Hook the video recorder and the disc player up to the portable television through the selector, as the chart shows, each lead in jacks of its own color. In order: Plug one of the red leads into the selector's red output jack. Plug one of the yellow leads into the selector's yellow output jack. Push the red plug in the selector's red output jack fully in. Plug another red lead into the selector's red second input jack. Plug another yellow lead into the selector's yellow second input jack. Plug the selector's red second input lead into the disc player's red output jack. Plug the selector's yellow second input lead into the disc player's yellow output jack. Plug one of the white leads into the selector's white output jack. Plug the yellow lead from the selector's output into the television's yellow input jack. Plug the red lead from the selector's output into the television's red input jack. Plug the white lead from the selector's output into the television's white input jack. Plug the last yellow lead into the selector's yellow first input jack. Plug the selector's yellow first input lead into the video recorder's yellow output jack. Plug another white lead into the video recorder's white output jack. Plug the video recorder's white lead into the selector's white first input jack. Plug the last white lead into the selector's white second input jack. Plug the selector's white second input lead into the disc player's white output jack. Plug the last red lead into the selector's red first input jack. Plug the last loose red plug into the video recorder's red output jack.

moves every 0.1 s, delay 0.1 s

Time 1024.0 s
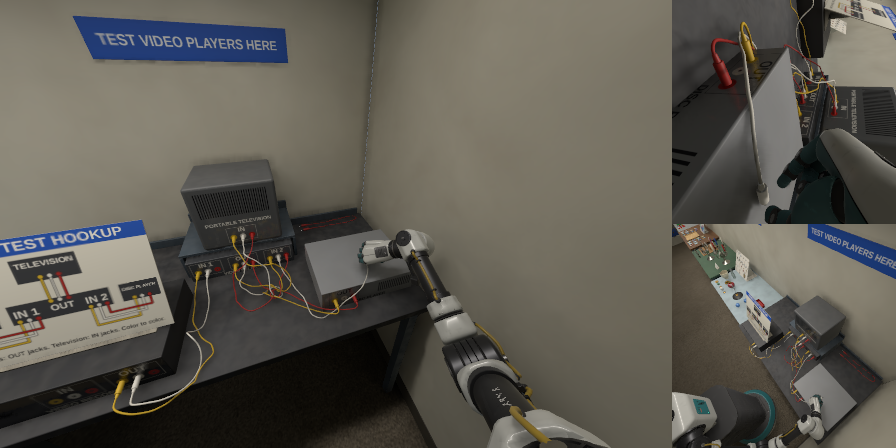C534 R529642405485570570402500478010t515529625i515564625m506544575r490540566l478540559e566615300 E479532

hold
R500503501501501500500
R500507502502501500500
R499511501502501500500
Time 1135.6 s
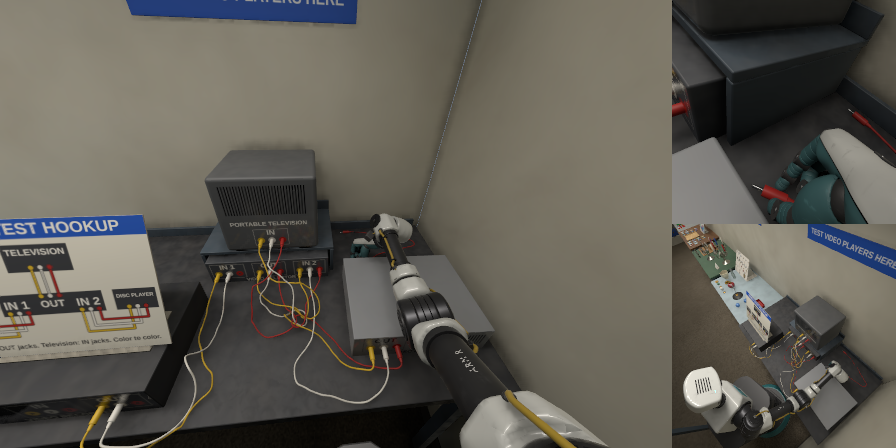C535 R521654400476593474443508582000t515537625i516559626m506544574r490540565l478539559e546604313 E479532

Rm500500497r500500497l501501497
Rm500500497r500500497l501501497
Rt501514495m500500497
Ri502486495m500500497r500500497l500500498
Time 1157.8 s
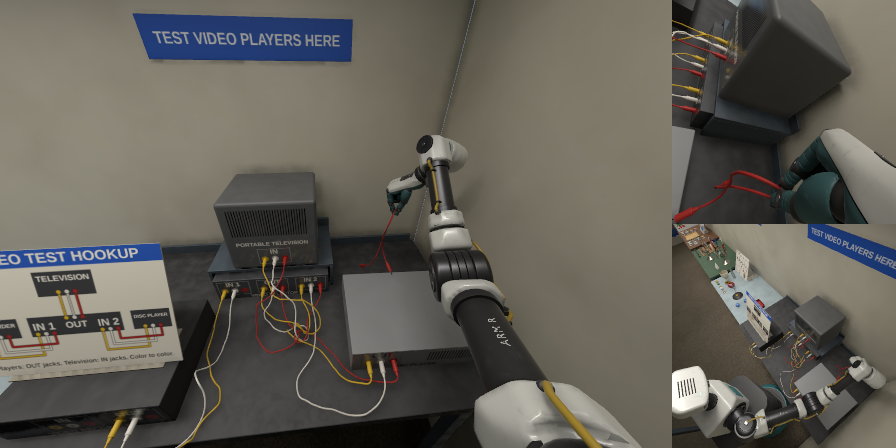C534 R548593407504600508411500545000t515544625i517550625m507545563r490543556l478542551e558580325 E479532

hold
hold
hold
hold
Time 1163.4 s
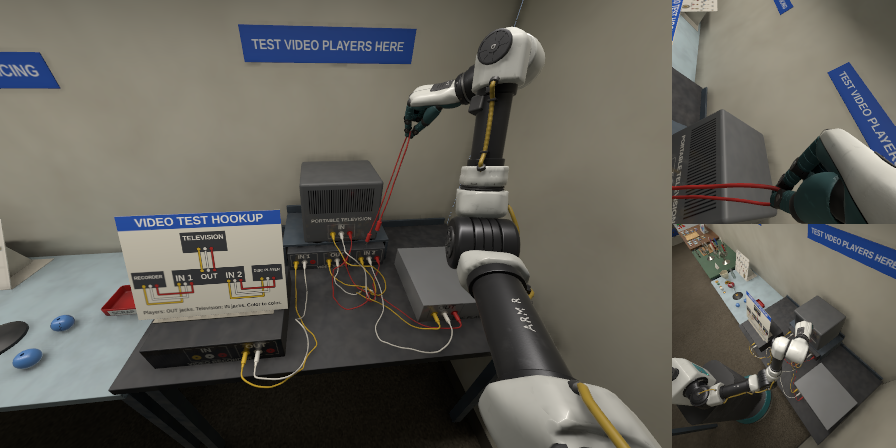C534 R547531401490586550414467540000t515544625i517550625m507545563r490543556l478542551e565562329 E479532

B487567499
B488565500
B488562500
B488558500
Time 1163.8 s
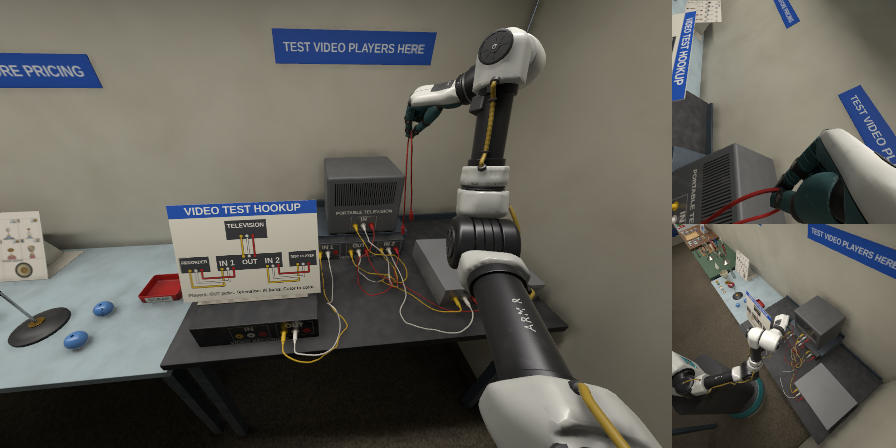C533 R547531401490586550414467540000t515544625i517550625m507545563r490543556l478542551e565562329 E479532

B490552499
B491546499
B492541500
B493535500
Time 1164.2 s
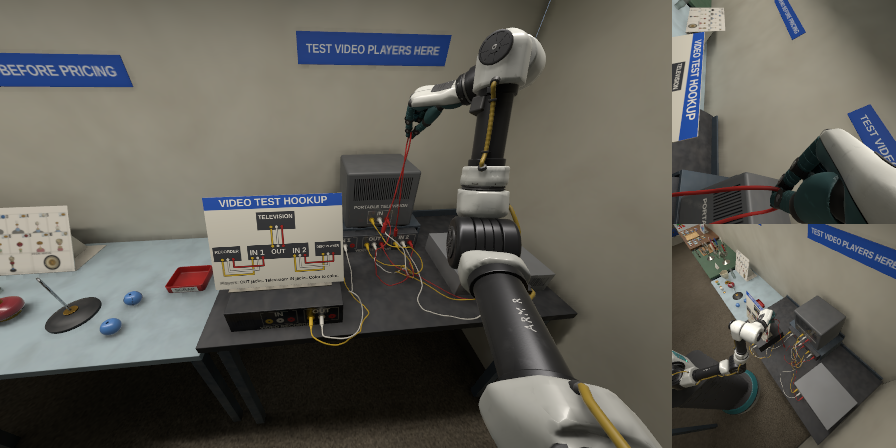C533 R548531401490586550414467540000t515544625i517550625m507545563r490543556l478542551e565562328 E479532

B495527500
B496520500
B498513500
hold
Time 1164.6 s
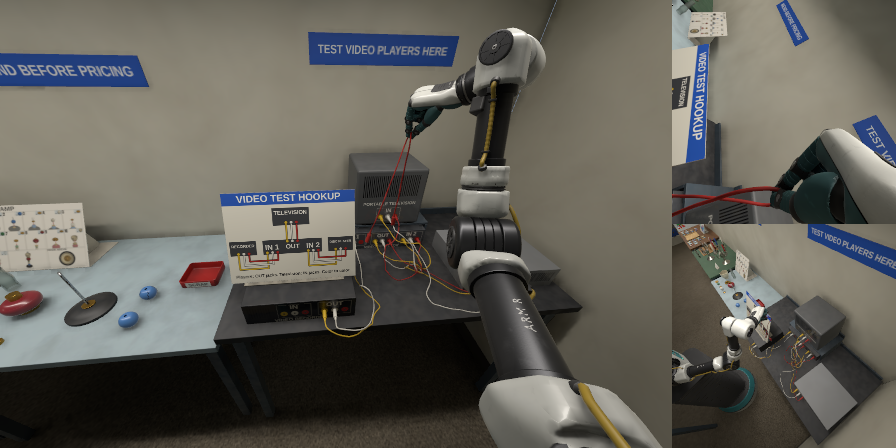C533 R548531401490586550414467540000t515544625i517550625m507545563r490543556l478542551e564562328 E479532

hold
hold
hold
hold
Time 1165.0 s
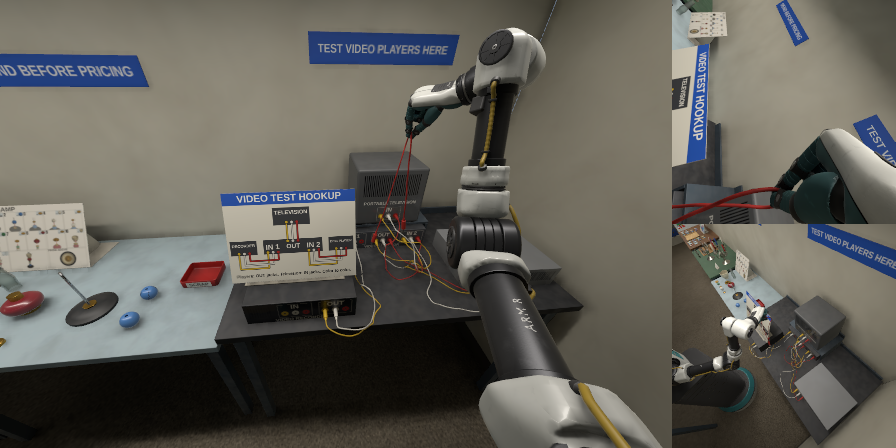C534 R547532401490586550414467540000t515544625i517550625m507545563r490543556l478542551e562562326 E479532

hold
hold
hold
hold
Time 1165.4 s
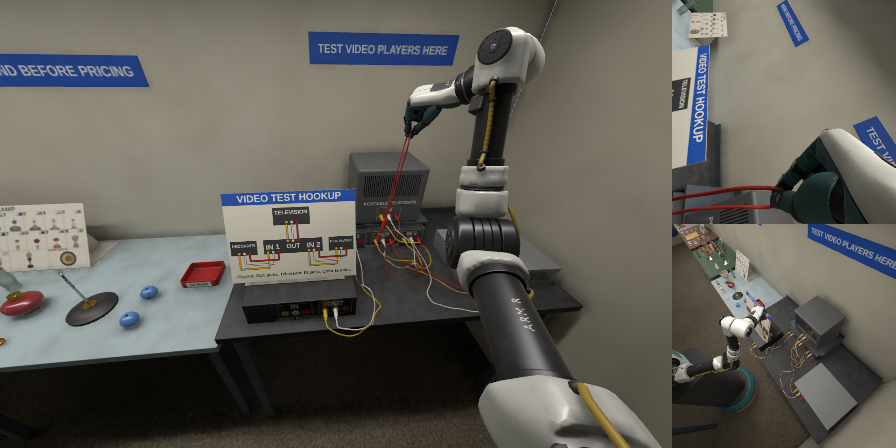C534 R547531401490586550414467540000t515544625i517550625m507545563r490543556l478542551e562562327 E479532

hold
hold
hold
hold
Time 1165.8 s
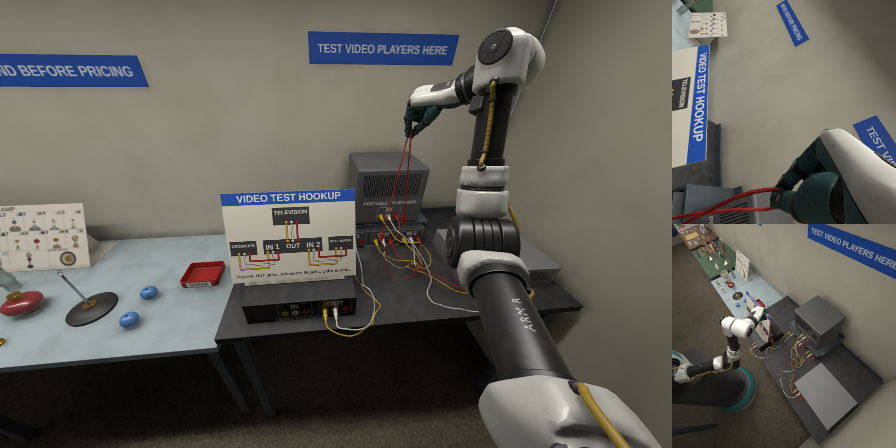C534 R547531401490586550414467540000t515544625i517550625m507545563r490543556l478542551e562562327 E479532

hold
hold
hold
hold
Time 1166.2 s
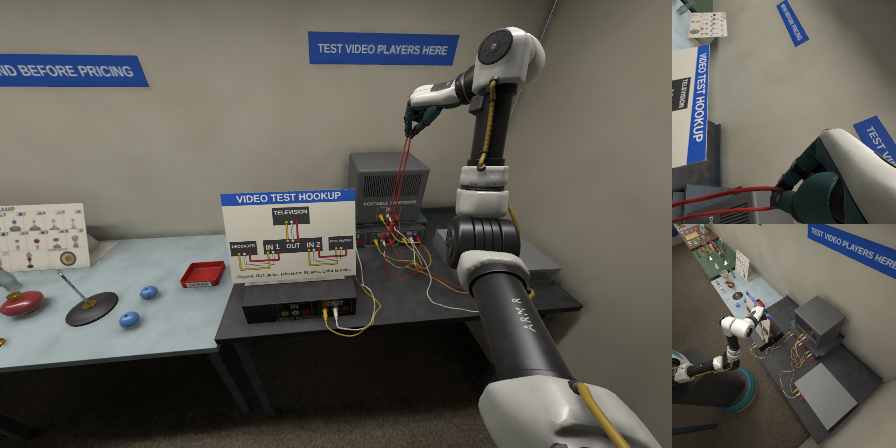C534 R547531401490586550414467540000t515544625i517550625m507545563r490543556l478542551e562562327 E479532

hold
hold
hold
hold
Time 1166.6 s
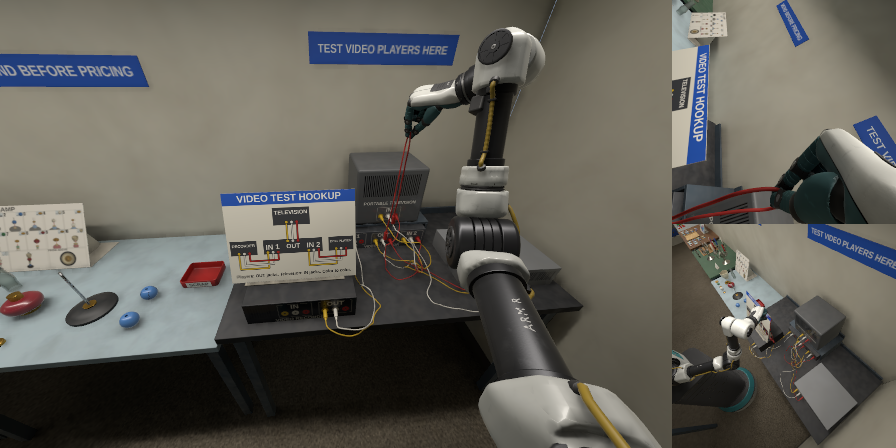C534 R547531401490586550414467540000t515544625i517550625m507545563r490543556l478542551e562562327 E479532

hold
hold
hold
hold
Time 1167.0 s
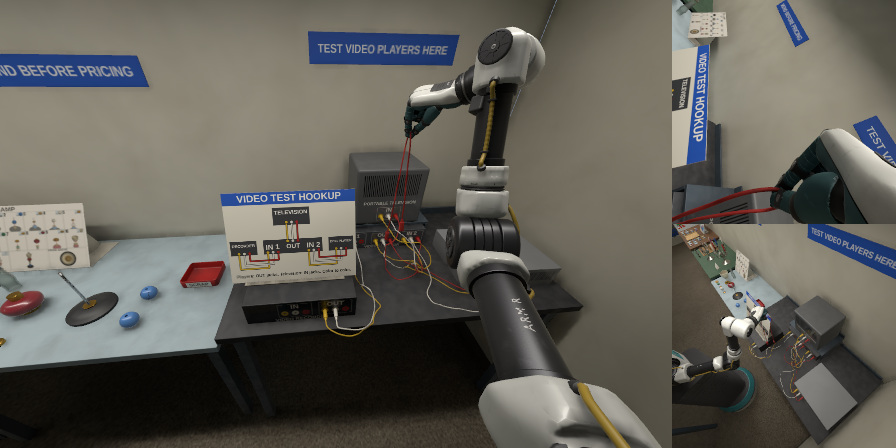C534 R547531401490586550414467540000t515544625i517550625m507545563r490543556l478542551e562562327 E479532

hold
hold
hold
hold
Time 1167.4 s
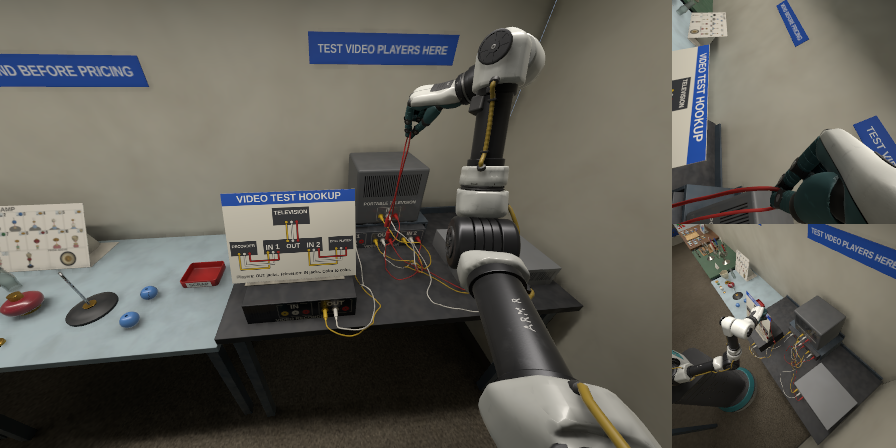C534 R547531401490586550414467540000t515544625i517550625m507545563r490543556l478542551e562562327 E479532

hold
hold
hold
hold
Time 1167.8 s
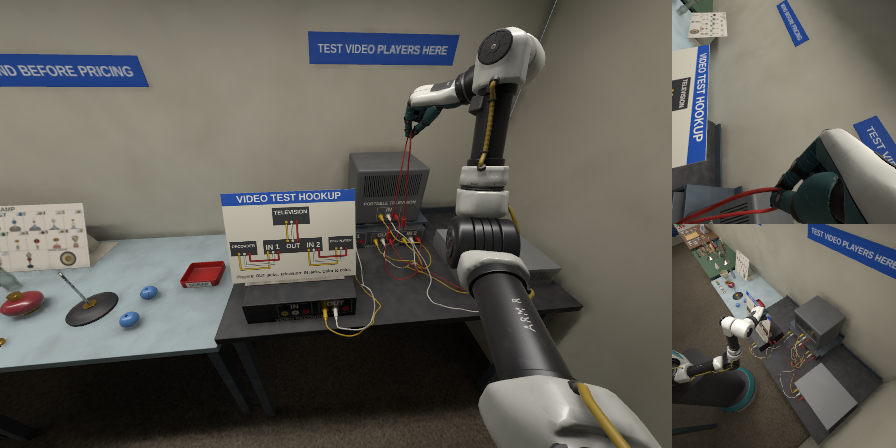C534 R547531401490586550414467540000t515544625i517550625m507545563r490543556l478542551e562562327 E479532

hold
hold
hold
hold
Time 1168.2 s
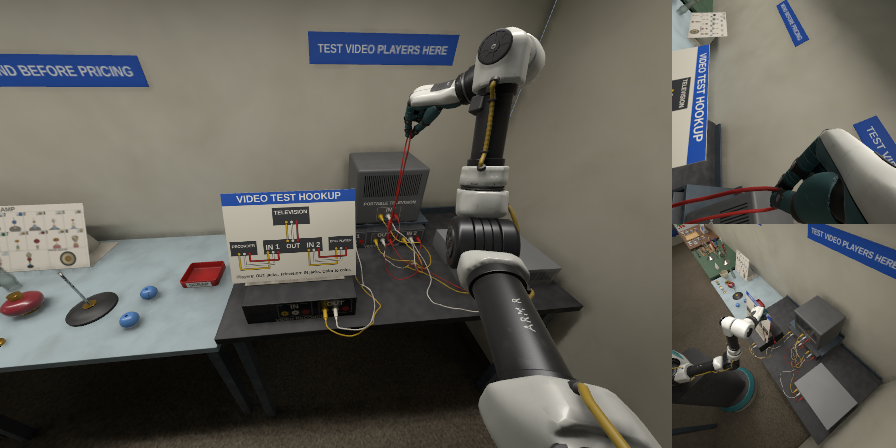C534 R547531401490586550414467540000t515544625i517550625m507545563r490543556l478542551e562562327 E479532

hold
hold
hold
hold
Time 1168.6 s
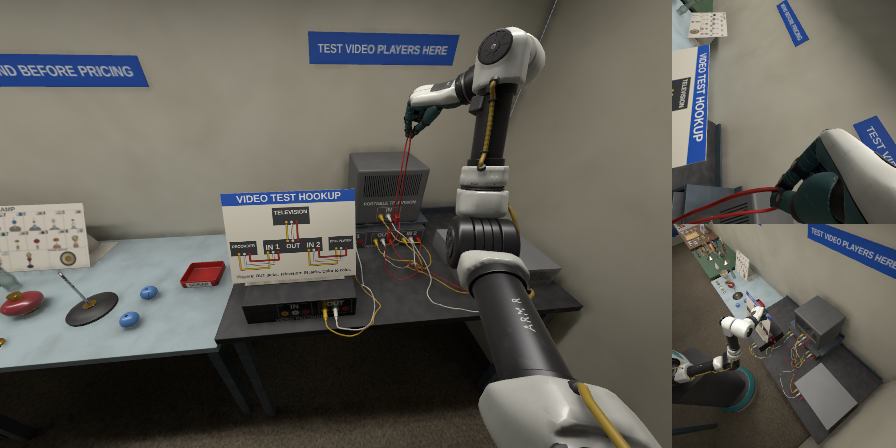C534 R547531401490586550414467540000t515544625i517550625m507545563r490543556l478542551e562562327 E479532

hold
hold
hold
hold
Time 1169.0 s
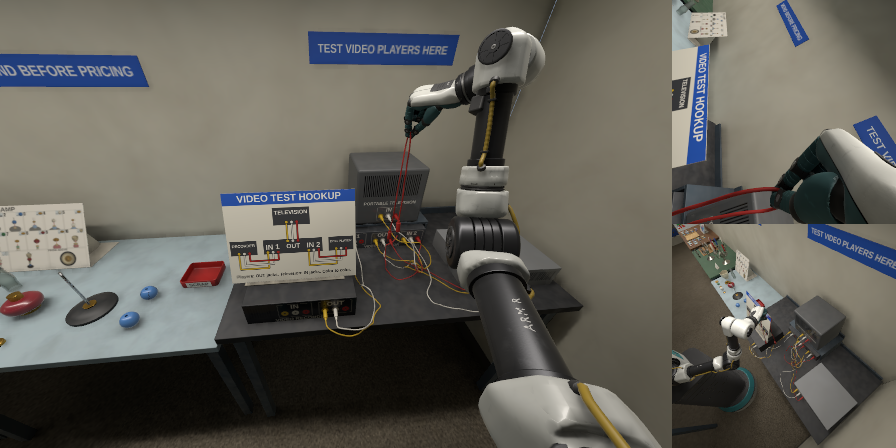C534 R547531401490586550414467540000t515544625i517550625m507545563r490543556l478542551e562562327 E479532

hold
hold
hold
hold
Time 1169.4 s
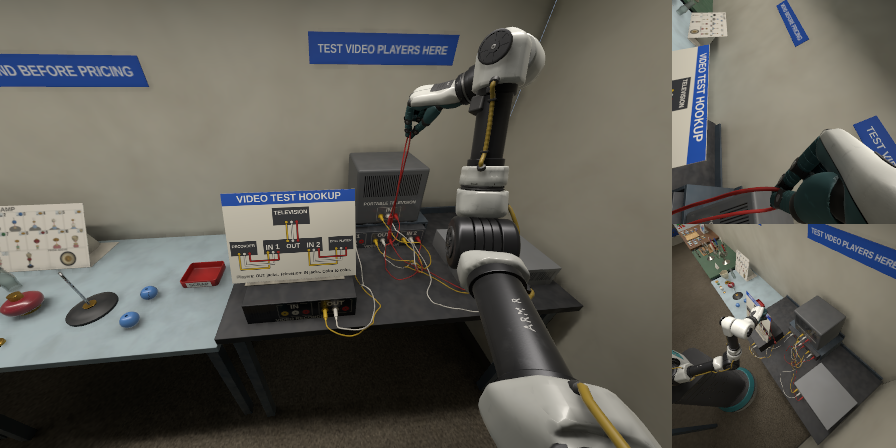C534 R547531401490586550414467540000t515544625i517550625m507545563r490543556l478542551e562562327 E479532

hold
hold
hold
hold
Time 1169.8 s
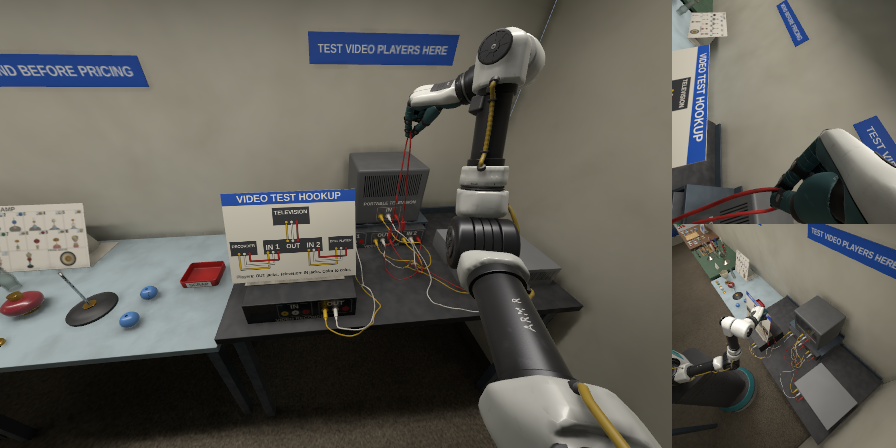C534 R547531401490586550414467540000t515544625i517550625m507545563r490543556l478542551e562562327 E479532

hold
hold
hold
hold
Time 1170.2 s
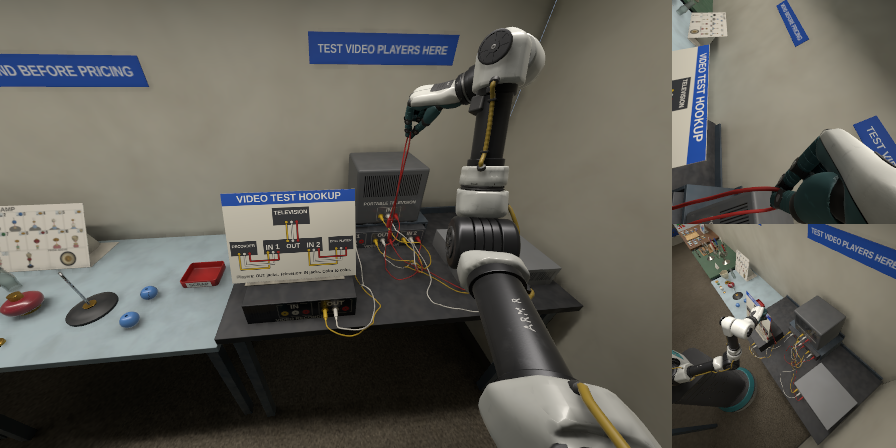C534 R547531401490586550414467540000t515544625i517550625m507545563r490543556l478542551e562562327 E479532

hold
hold
hold
hold
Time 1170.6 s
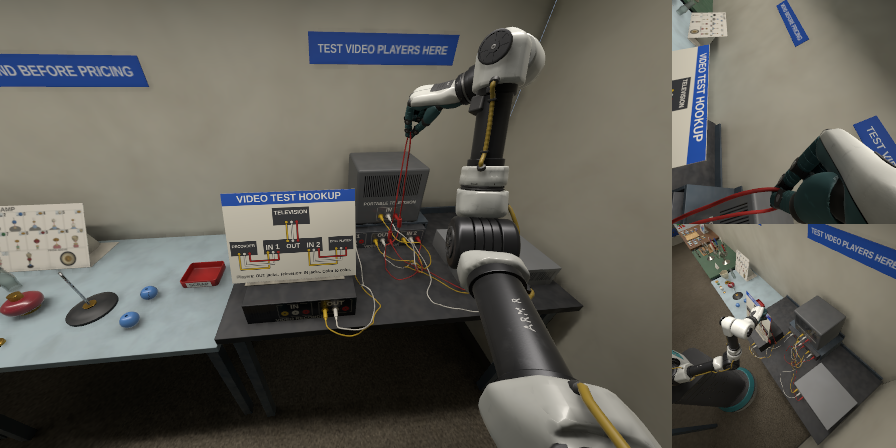C534 R547531401490586550414467540000t515544625i517550625m507545563r490543556l478542551e562562327 E479532

hold
hold
hold
hold
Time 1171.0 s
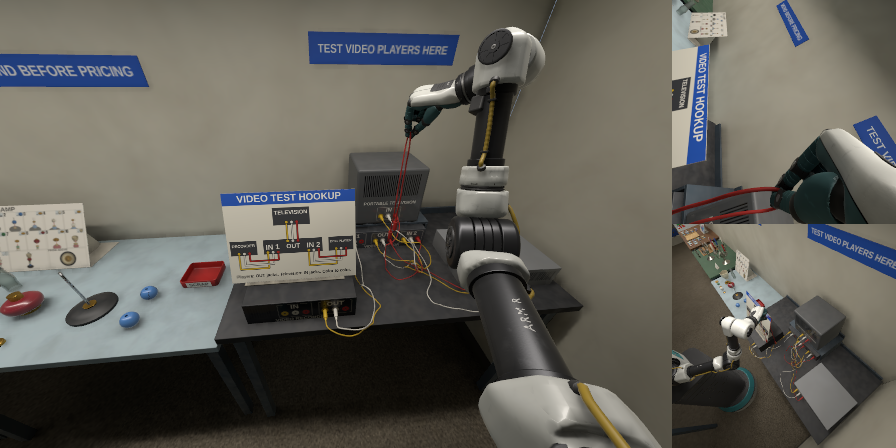C534 R547531401490586550414467540000t515544625i517550625m507545563r490543556l478542551e562562327 E479532

hold
hold
hold
hold
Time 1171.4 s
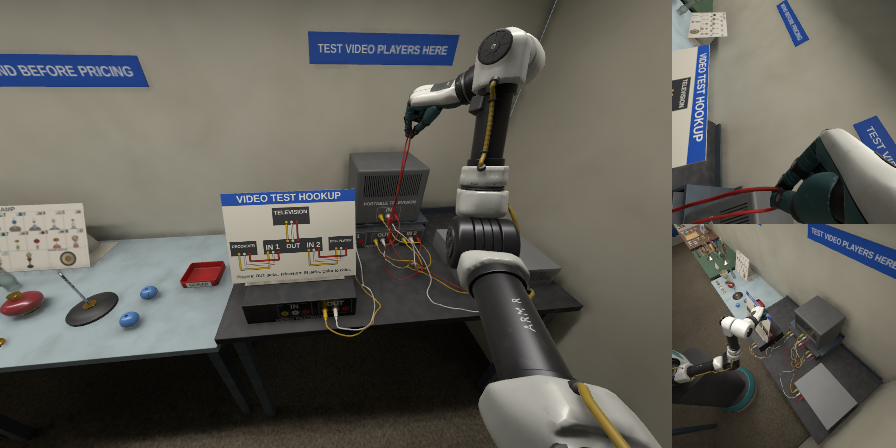C534 R547531401490586550414467540000t515544625i517550625m507545563r490543556l478542551e562562327 E479532

hold
hold
hold
hold
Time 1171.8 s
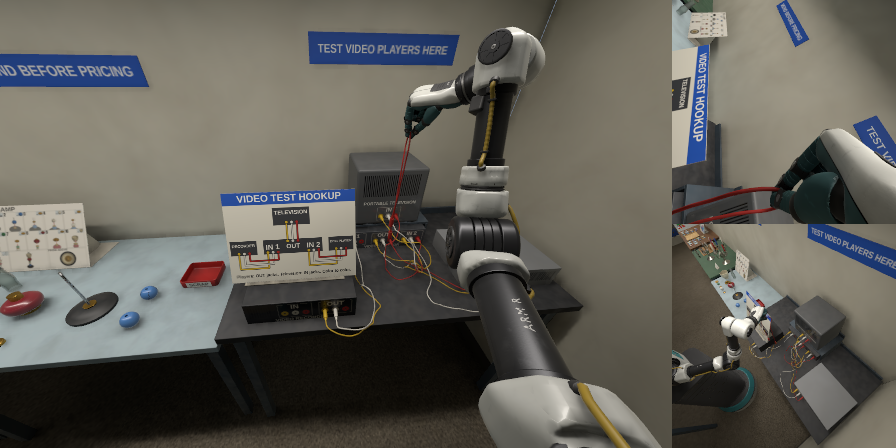C534 R547531401490586550414467540000t515544625i517550625m507545563r490543556l478542551e562562327 E479532

hold
hold
hold
hold
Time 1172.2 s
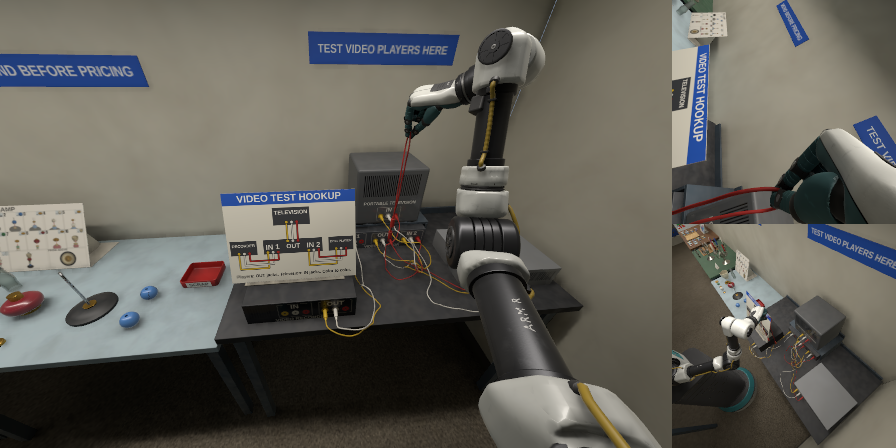C534 R547531401490586550414467540000t515544625i517550625m507545563r490543556l478542551e562562327 E479532

hold
hold
hold
hold
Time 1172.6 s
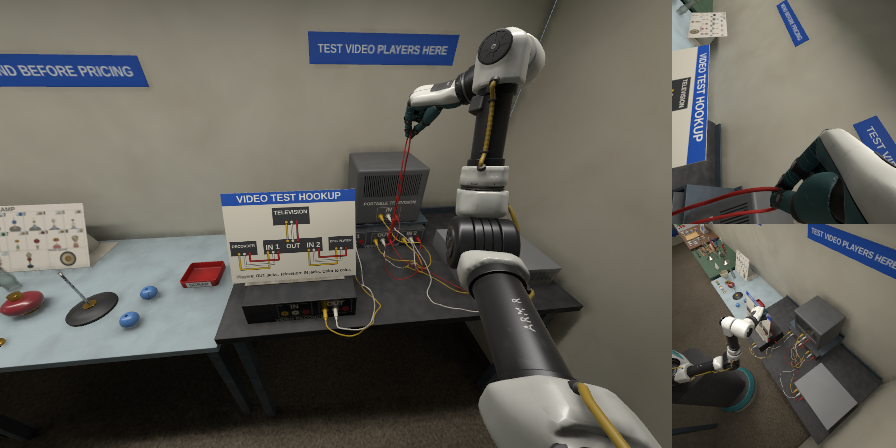C534 R547531401490586550414467540000t515544625i517550625m507545563r490543556l478542551e562562327 E479532

hold
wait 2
R499499499
R498501501500500501500
R496505505500500502500
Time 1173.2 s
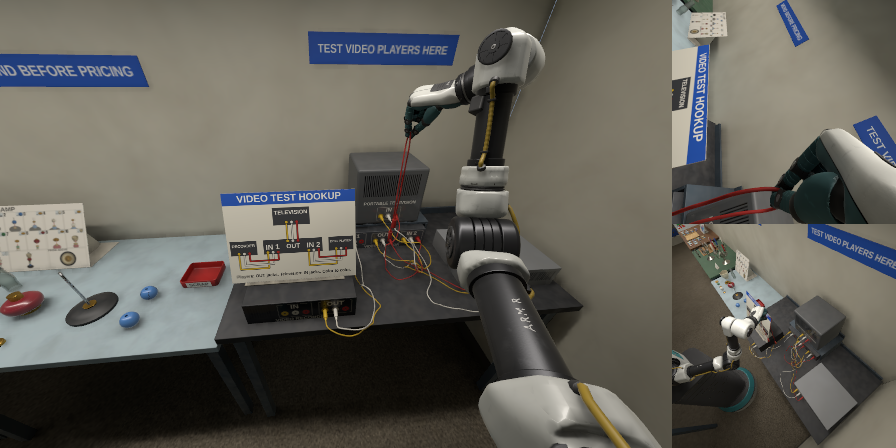C534 R547532401490586550414467540000t515544625i517550625m507545563r490543556l478542551e562562327 E479532

R495510509500500504500
R495514512500500505500
R495516514500500506500
R495517515500501506500
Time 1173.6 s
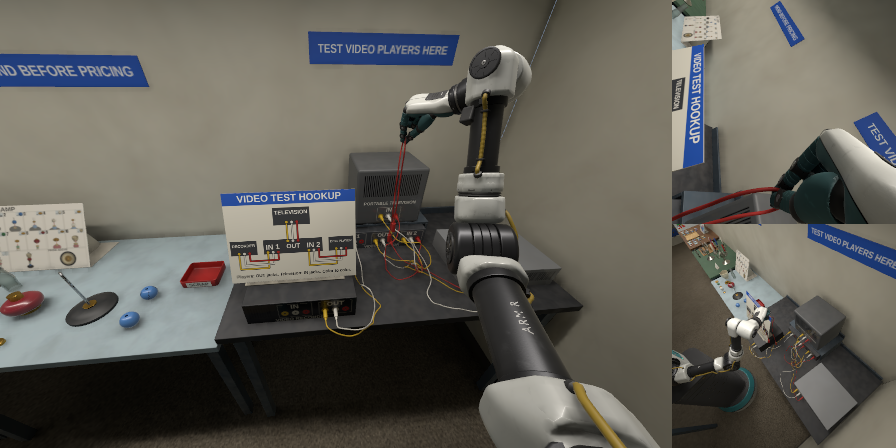C534 R545536406485586549416463540000t515544625i517550625m507545563r490543556l478542551e563565326 E479532

R495518515500501506500
R494519515499501506500
R494519515500501506500
R494518515500501506500
